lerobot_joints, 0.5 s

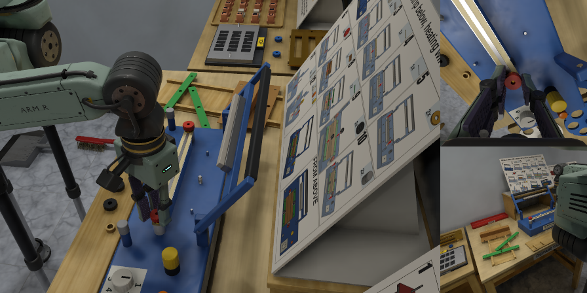R joints 93 102 -80 97 103 -98 -53, 599 -351 110, 0 0 -100, 85 -52 0, 22. Torso joints 603. Base. Camera 793 -822 660, -13 76 -64, 99 14 -4
{"j1.pos": 93.0, "j2.pos": 101.5, "j3.pos": -80.5, "j4.pos": 97.1, "j5.pos": 102.6, "j6.pos": -98.0, "j7.pos": -52.6, "grip.pos": 19, "t1.pos": 603.4, "forward.pos": 0.0, "left.pos": 0.0, "turn_left.pos": 0.0}

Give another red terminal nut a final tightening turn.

{"j1.pos": 93.3, "j2.pos": 101.6, "j3.pos": -80.4, "j4.pos": 97.1, "j5.pos": 102.9, "j6.pos": -97.7, "j7.pos": -46.4, "grip.pos": 0, "t1.pos": 603.5, "forward.pos": 0.0, "left.pos": -0.1, "turn_left.pos": 0.0}
